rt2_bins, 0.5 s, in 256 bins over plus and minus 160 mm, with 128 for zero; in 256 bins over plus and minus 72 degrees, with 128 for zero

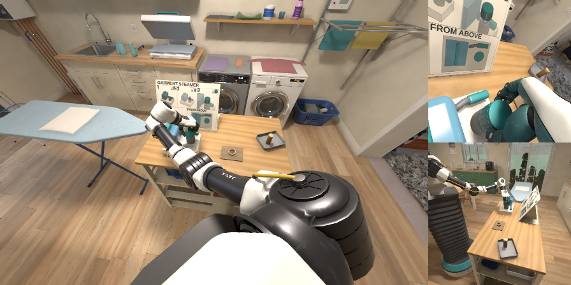R 583 -287 132, 1 0 -100, -8 -100 0, 43, tips 15 17 124, 24 75 125, 5 75 125, -10 43 56, -22 42 51. Base. Head -38 49. Camera 54 -50 696, 52 -40 -76, -61 -79 0

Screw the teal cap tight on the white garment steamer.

0 129 128 128 129 128 111 111 125 91 139 130 151 133 128 150 135 128 128 128 128 128 128 128 128 128 128 128
